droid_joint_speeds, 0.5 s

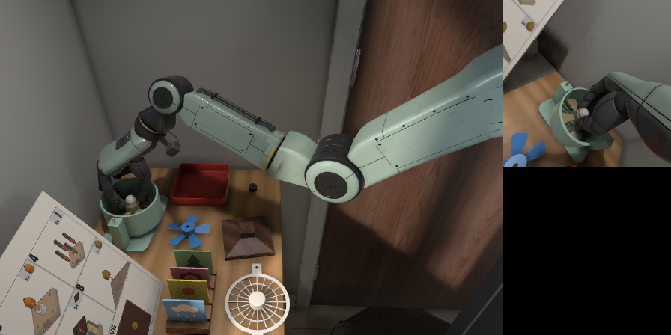R joints 21 36 73 21 -78 -35, 762 -167 837, 1 0 -100, 97 26 1, 19, tips 20 37 149, 30 76 150, 7 73 150, -14 51 68. Torso joints 581. Base. Camera 468 411 1426, 3 -76 -65, -100 -4 0

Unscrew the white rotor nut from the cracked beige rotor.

[0.00, 0.00, 0.00, 0.00, 0.00, 0.00, 0.77, 0.000, -0.004, -0.002, 0.001, 0.007, -0.002, 0.002, 0.013, -0.001, 0.000, -0.004, 0.022, 0.000, 0.000, 0.000, 0.000]
